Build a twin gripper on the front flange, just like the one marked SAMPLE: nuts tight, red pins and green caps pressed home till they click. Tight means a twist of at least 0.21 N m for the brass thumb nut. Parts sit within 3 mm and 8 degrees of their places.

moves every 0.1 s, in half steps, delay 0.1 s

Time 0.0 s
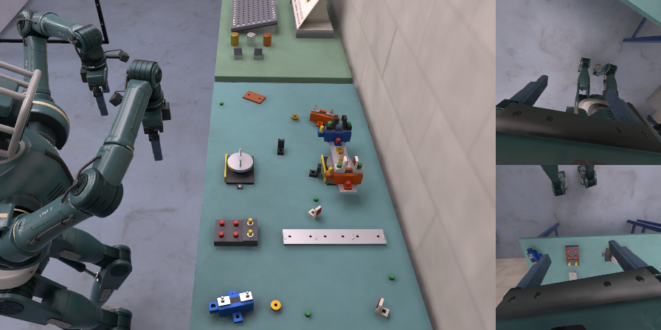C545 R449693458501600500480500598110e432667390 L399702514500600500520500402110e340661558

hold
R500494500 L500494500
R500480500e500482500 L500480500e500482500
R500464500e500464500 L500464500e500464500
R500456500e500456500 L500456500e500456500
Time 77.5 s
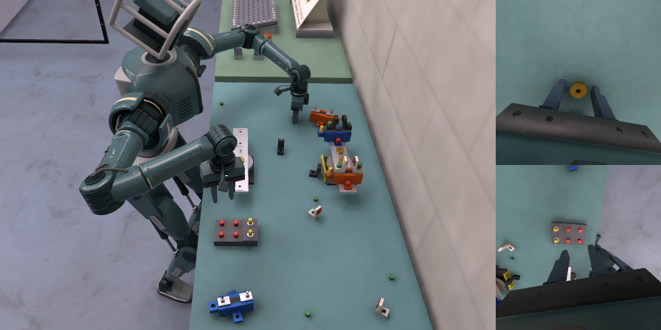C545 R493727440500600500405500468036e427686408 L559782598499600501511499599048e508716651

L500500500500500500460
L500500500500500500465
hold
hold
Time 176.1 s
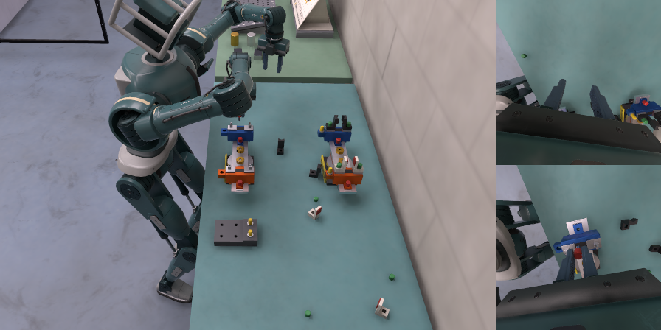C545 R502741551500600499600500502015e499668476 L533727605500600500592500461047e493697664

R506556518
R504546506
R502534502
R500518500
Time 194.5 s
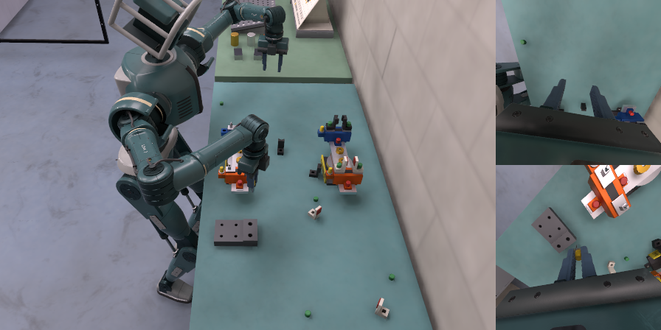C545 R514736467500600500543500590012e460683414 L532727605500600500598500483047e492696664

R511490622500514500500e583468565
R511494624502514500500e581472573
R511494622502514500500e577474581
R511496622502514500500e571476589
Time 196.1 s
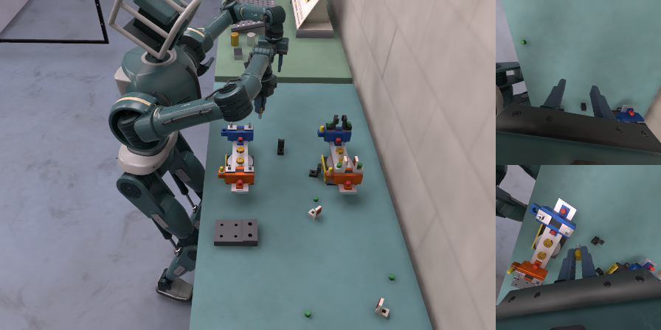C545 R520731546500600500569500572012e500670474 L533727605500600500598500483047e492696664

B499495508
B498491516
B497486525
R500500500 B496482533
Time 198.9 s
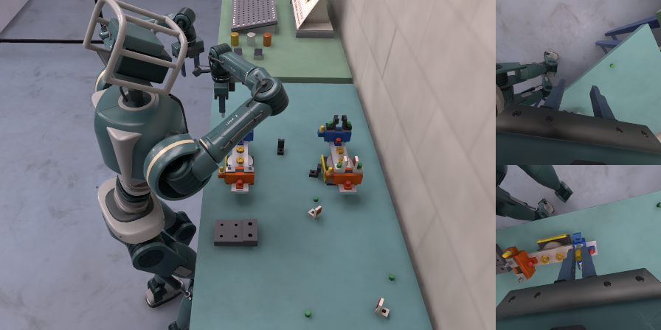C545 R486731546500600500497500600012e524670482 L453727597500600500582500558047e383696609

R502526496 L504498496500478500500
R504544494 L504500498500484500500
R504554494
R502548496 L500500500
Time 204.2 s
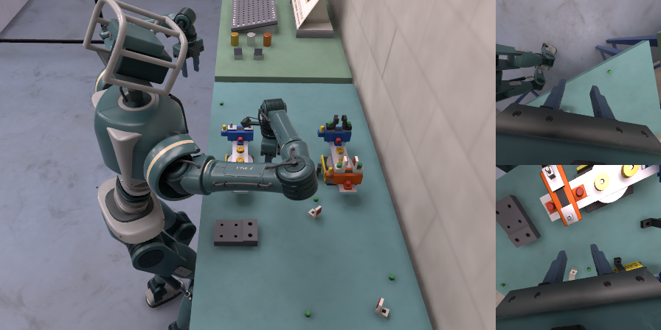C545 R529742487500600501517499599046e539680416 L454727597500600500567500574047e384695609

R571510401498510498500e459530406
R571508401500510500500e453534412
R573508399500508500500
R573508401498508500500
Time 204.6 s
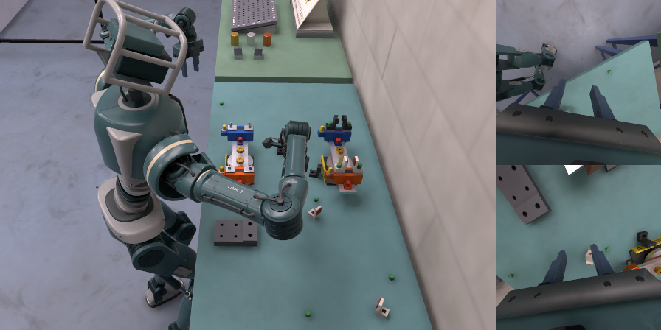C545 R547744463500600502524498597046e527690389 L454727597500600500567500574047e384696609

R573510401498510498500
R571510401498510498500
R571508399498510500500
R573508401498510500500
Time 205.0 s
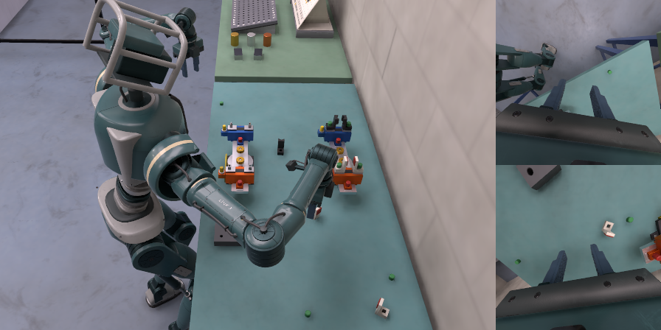C545 R560746443500600501531499595046e520696381 L454727597500600500567500574047e384695609

R573510401498508498500
R573510401498508498500
R575508399498510498500
R573508399498510498500
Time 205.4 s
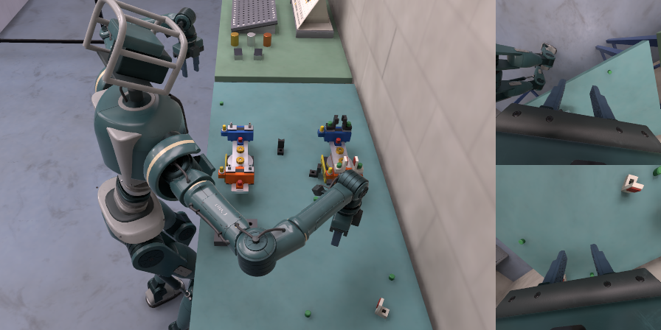C545 R576747422500600501537499593046e516699377 L454727597500600500567500574047e384695609

R573508399498510498500
R573508399498510500500e524486522
R573508401498508500500e536478534
R571514409498508498500
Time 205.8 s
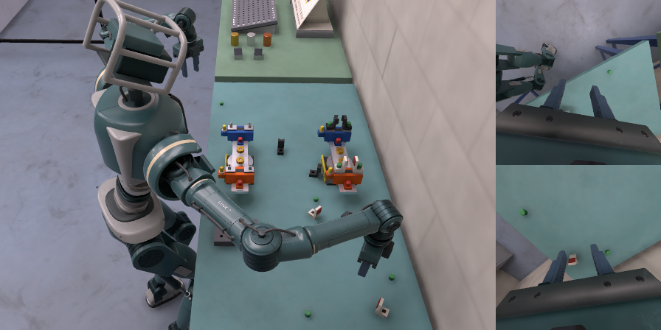C545 R592749399499600501544499590046e518698380 L454727597500600500567500574047e384695609

R557532427498508496500
R536554452498506498500
R518554476
R508540494
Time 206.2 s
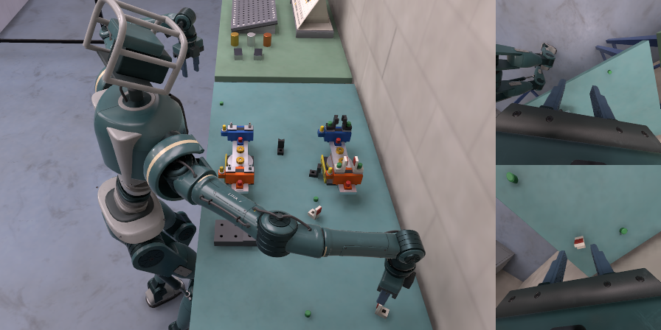C545 R602758385500600501549499587046e527696388 L454727597500600500567500574047e384695609

R504520500
hold
hold
hold
R500500500
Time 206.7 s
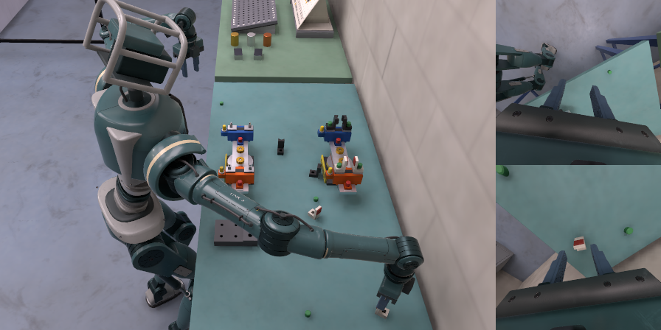C545 R602762385500600500548500587046e528698390 L454727597500600500567500574047e384695609

R500502500
R502516502
R502530504500498500500
R502542502
R502544500
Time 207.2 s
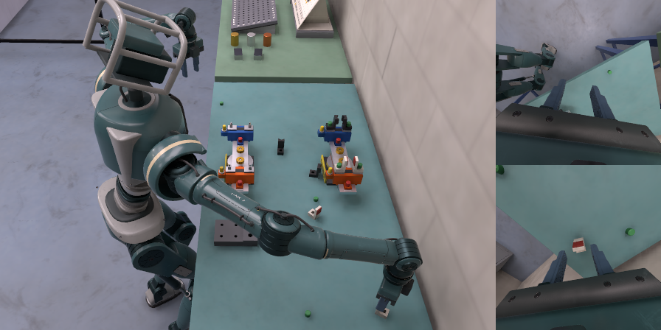C545 R603766386500600500548500588046e529699390 L454727597500600500567500574047e384695609

R500540500
R500532500
R500520500
hold
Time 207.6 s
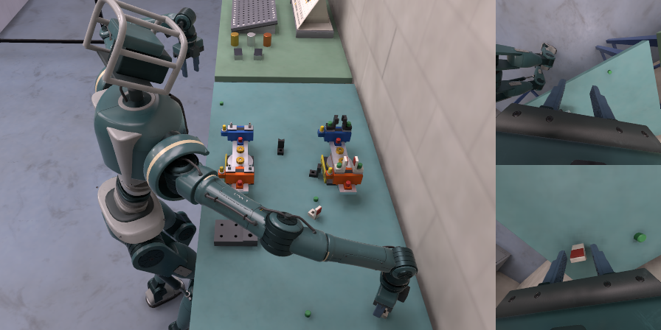C545 R603774386500600500548499588046e530702392 L454727597500600500567500574047e384695609

hold
hold
R500500500500500500460
R500500500500500500460
R500500500500500500460
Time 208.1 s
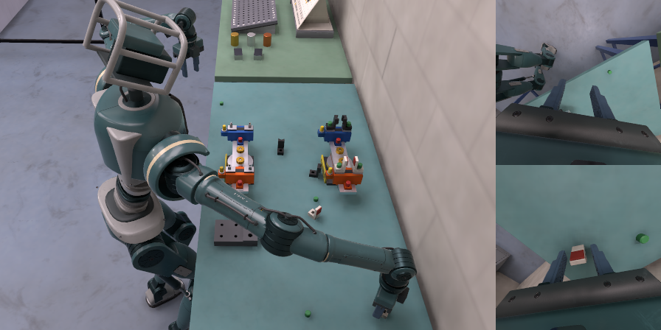C545 R603775386500600500548500588045e530702392 L454727597500600500567500574047e384695609

R500500500500500500465
hold
hold
hold
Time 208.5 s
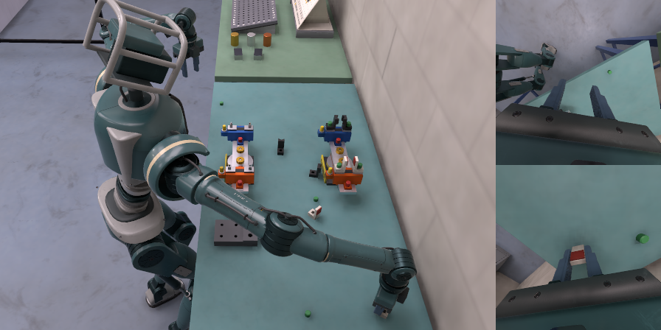C545 R603775386500600500548499588023e530702392 L454727597500600500567500574047e384695609

hold
R500484500
R496464506
R482446526500496500500
R466438550500492500500
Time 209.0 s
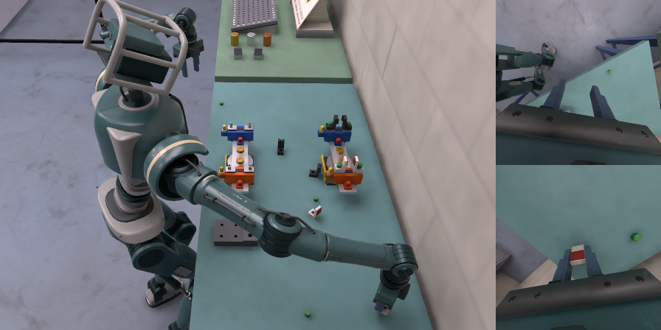C545 R602770387500600500547500588023e529701391 L454727597500600500567500574047e384695609

R447444574500490500500
R437458589500488502500
R433464595502488502500
R431466597502488502500
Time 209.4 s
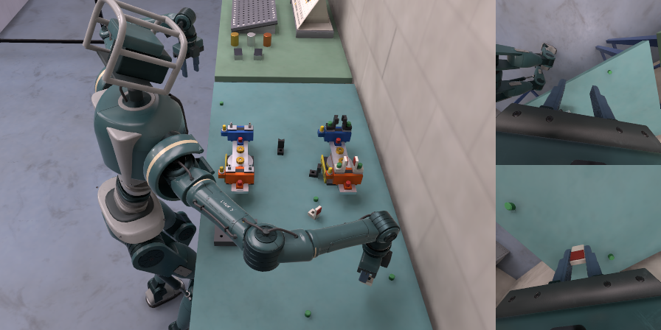C545 R588757406501600500539500592023e518699379 L454727597500600500567500574047e384695609

R429466595502488502500
R429466593502488502500
R427466595500488502500
R425466595500488502500
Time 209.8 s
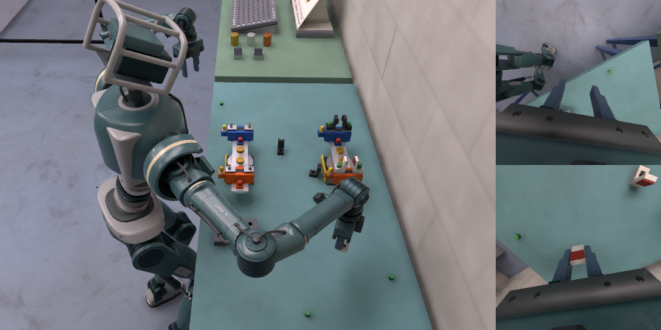C545 R574751424502600500531499595023e515699377 L454727597500600500567500574047e384695609

R423466593502488504500
R423468589502488504500e520480518 Le500500498
R421470589500488502500e526472526
R417470589500488502500
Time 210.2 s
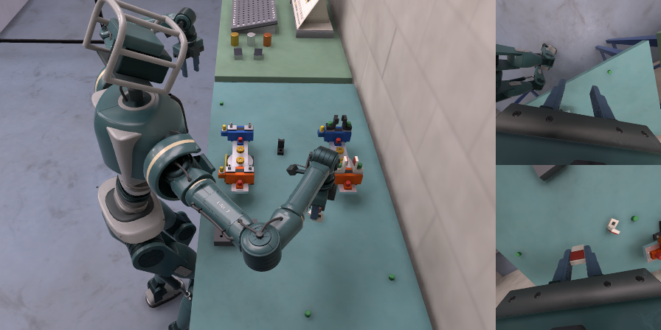C545 R557743444501600500523500597023e518697379 L454727597500600500567500574047e384695609

R415470587502488504500
R415470585502488504500
R413470585500486502500
R413470585500486502500e541448568
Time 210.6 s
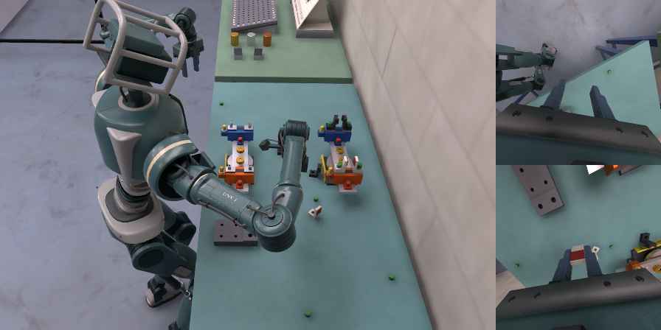C545 R539736463501600500513500599023e525690387 L454727597500600500567500574047e384696609

R415472585502488502500e537442576
R413472585502488504500e535442590
R413474585500488504500e531444602
R419482581500490502500e523450604
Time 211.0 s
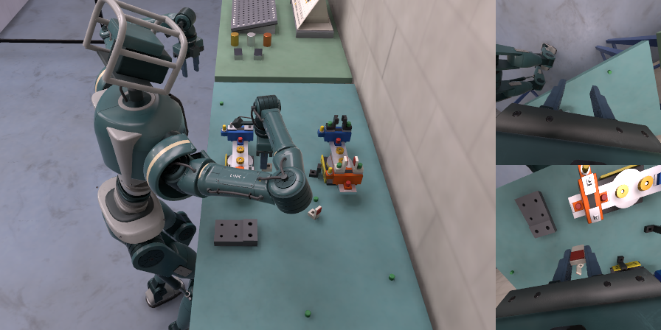C545 R520730481501600500504500600023e534678405 L454727597500600500567500574047e384696609

R437512561502492502500e517474582
R462540538502494504500 L500498500
R482546516
R494538506
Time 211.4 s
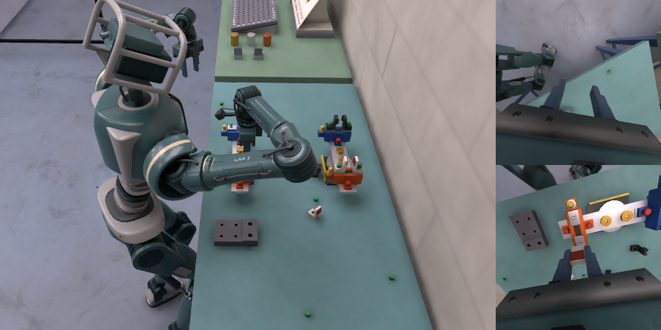C545 R509734492500600500498500600023e538672422 L454727597500600500567500574047e384696609

R498520502500500500500
hold
hold
hold
R502504500
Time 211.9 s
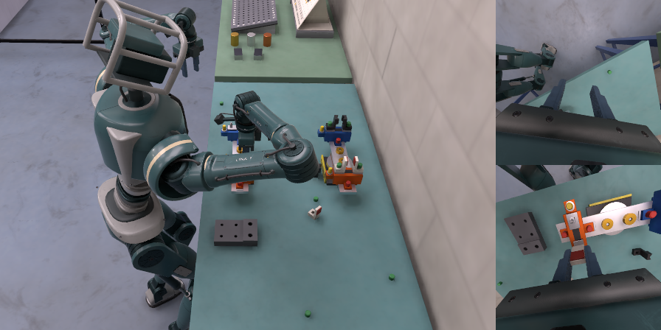C545 R508738492500600500498500600023e539674424 L454727597500600500567500574047e384696609

R504508500
R502510500
R500510500
R498512500
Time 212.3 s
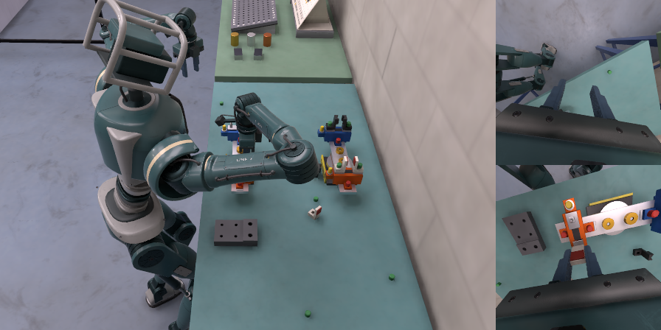C545 R509740492500600500498500600023e539675424 L454727597500600500567500574047e384696609

R498510500
R500508500
R502508500
R502508500
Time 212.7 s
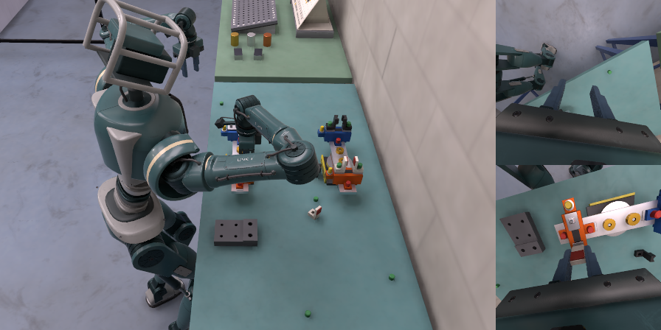C545 R509742492500600500498500600023e540676425 L454727597500600500567500574047e384696609

R500508500
hold
hold
hold
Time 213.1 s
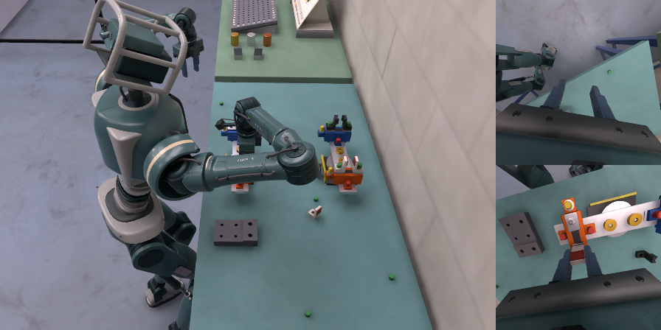C545 R509743492500600500498500600023e540677425 L454727597500600500567500574047e384696609

R502506500
R500510500
R500512500
R500512500
hold
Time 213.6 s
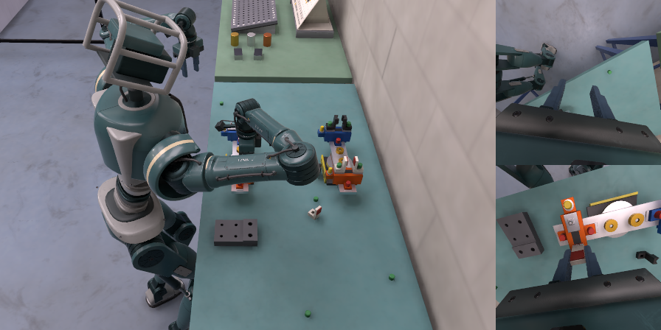C545 R509745492500600500498500600023e540678425 L454727597500600500567500574047e384696609

hold
hold
R500504500500500502515
R500504500500500502509
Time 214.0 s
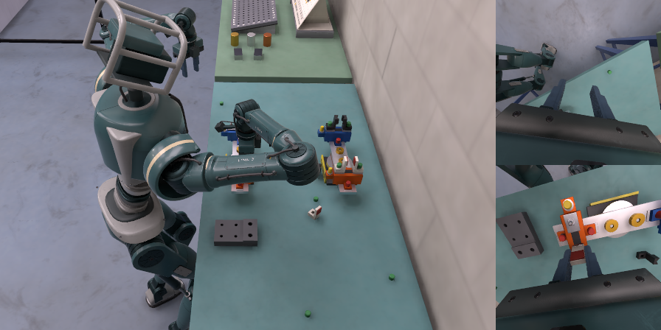C545 R508745492500600500498500600023e541678425 L454727597500600500567500574047e384696609

hold
R500502500500500500500
R500500500
hold
hold
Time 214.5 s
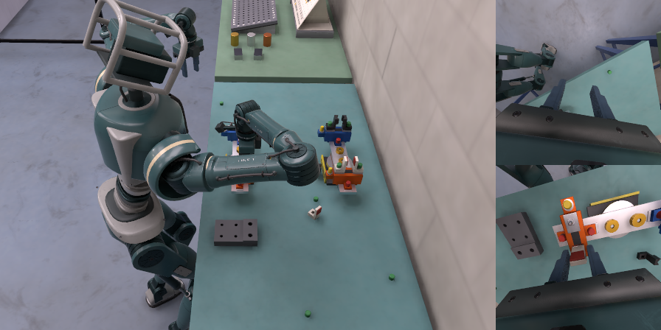C545 R509746492500600500498500600032e541678425 L454727597500600500567500574047e384696609

R500484500500500500514
R500464500e492478492
R502440500e486468488
R510428496500502500500e484472480
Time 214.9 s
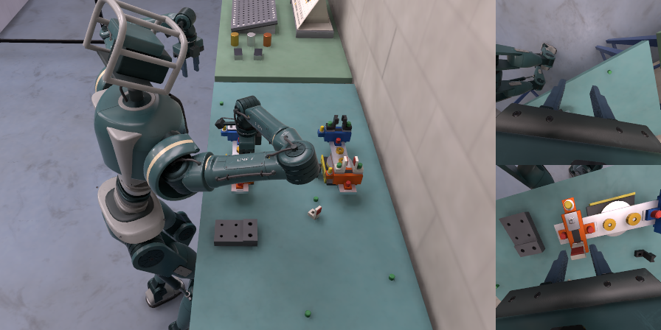C545 R509741492500600500498500600046e540676425 L454727597500600500567500574047e384696609

R542446482500516500500e486492458
R574480467500530500500e489514440
R594512457500536500500e489532434
R600534455498538500500e491540440
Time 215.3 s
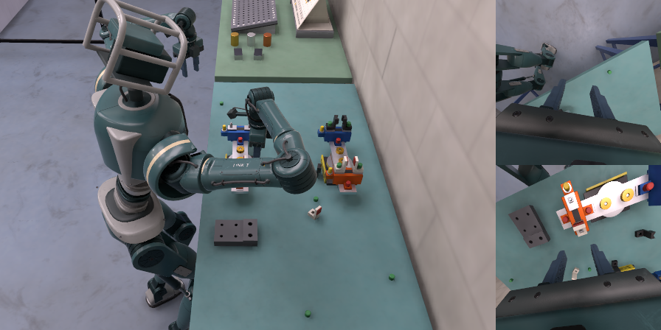C545 R523732486500600501517499599046e536676412 L454727597500600500567500574047e384696609

R602542455498540500500e490540448
R606542453500542498500e488534456
R606542453500540498500
R602542455498538498500
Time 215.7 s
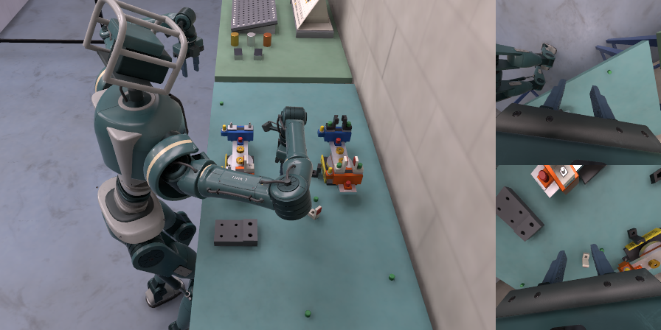C545 R543740477500600501543499590046e534682403 L454727597500600500567500574047e384696609

R602546455498540498500
R594548459500538498500
R570558471500530498500
R542566482500520498500
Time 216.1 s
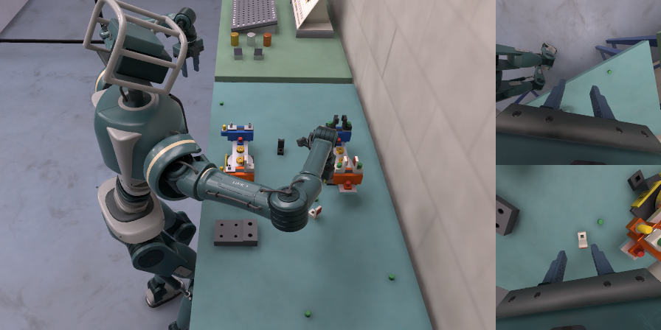C545 R564750468500600501567500574046e534688399 L454727597500600500567500574047e384696609

R520558492500510498500e506510508
R504540500500504498500
R500520502
hold
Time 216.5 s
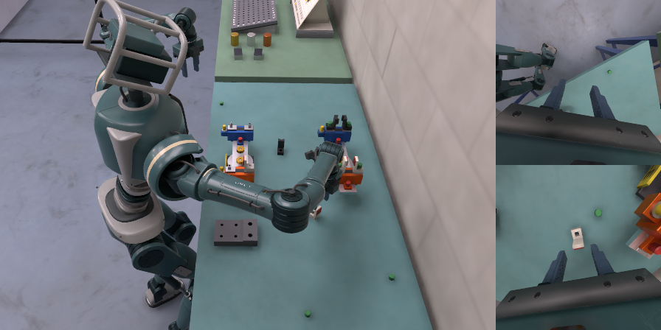C545 R568761467500600500572500569046e535691401 L454727597500600500567500574047e384696609

hold
hold
R498516502
R498532502
R498542500
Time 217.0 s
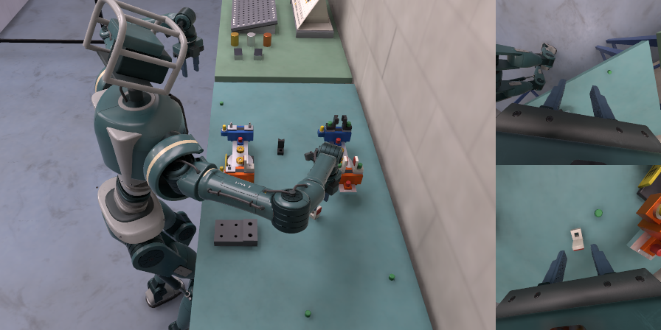C545 R568763467500600501572499569046e535692401 L454727597500600500567500574047e384696609

R498546500
R500542500
R500532500
R500518500
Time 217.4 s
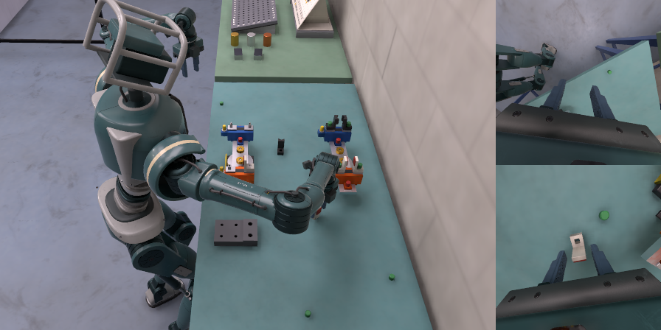C545 R568773467500600501572499569046e536695402 L454727597500600500567500574047e384696609

hold
hold
R500498500500502500460
R500500500500502500460
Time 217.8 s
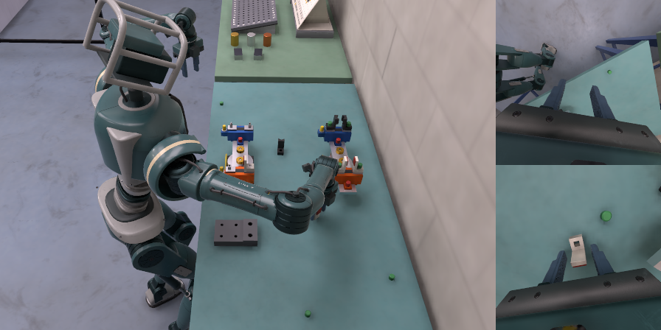C545 R568775467500600501572499569046e536696403 L454727597500600500567500574047e384696609

R500500500500500500460
R500500500500500500464
hold
hold
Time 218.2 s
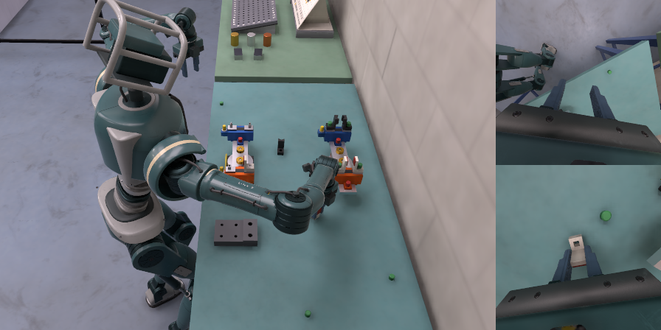C545 R568775467500600501573499569024e536696403 L454727597500600500567500574047e384696609

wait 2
R500484500
R496466502500498500500
R480444508500490500500
R462426516500480500500
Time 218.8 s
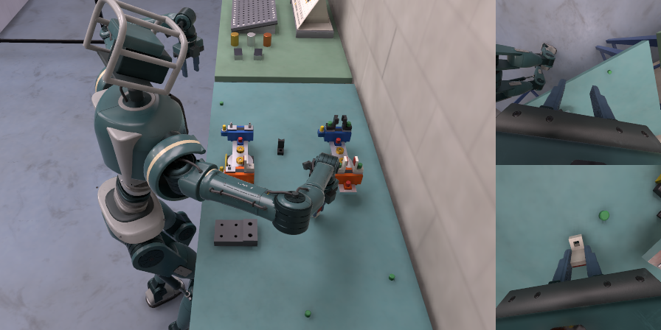C545 R567771467500600501572499569023e536695402 L454727597500600500567500574047e384696609

R438424523500474500500e492470494
R418430531500472502500
R408434535500470502500
R406434537500468502500
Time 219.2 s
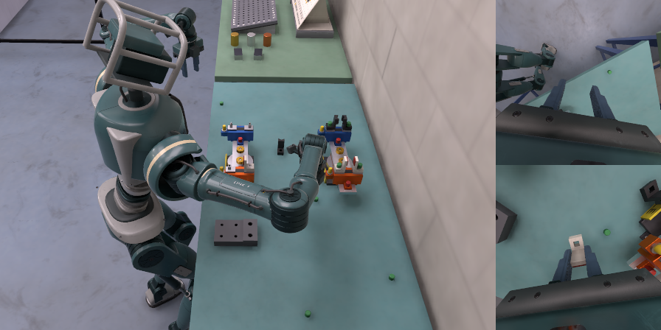C545 R555755472501600501559499581023e534689400 L454727597500600500567500574047e384696609

R408434535500468502500
R410434535500468502500
R408434535500468502500e506454538
R406434537500470502500
